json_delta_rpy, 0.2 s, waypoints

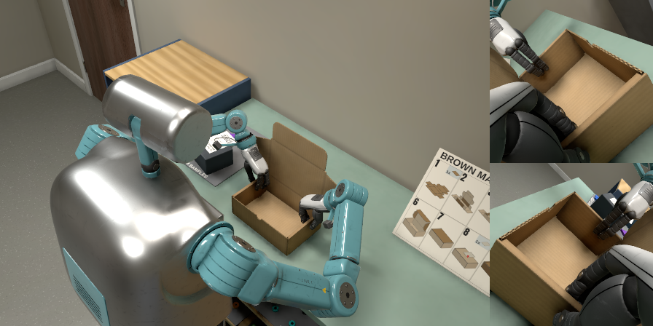R 477 -115 70, 0 0 -100, 0 100 0, 3, tips 16 38 124, 21 56 125, 5 56 125. L 477 115 68, 0 -1 -100, 0 100 -1, 3, tips 16 -37 124, 20 -55 125, 5 -56 125. Base. Camera -288 -651 1146, 51 54 -67, 73 -68 0

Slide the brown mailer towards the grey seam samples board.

{"right": {"position": {"x": -0.3, "y": -1.4, "z": 0.2}, "rotation": {"roll": -0.1, "pitch": 0.0, "yaw": 0.0}, "grip": 0.00, "thumb": {"thumb_x": 3.9, "thumb_y": 31.4, "thumb_z": -16.8}, "index": {"index_x": -1.1, "index_y": -22.8, "index_z": -11.1}, "middle": {"middle_x": 0.1, "middle_y": -12.8, "middle_z": -6.3}}, "left": {"position": {"x": -0.3, "y": -0.3, "z": 0.5}, "rotation": {"roll": 0.1, "pitch": 0.0, "yaw": 0.0}, "grip": 0.00, "thumb": {"thumb_x": 3.9, "thumb_y": -31.2, "thumb_z": -15.7}, "index": {"index_x": -1.1, "index_y": 22.4, "index_z": -11.0}, "middle": {"middle_x": 0.0, "middle_y": 11.6, "middle_z": -5.8}}, "base": {"forward": 26.9, "left": 31.6, "turn_left": 0.1}}
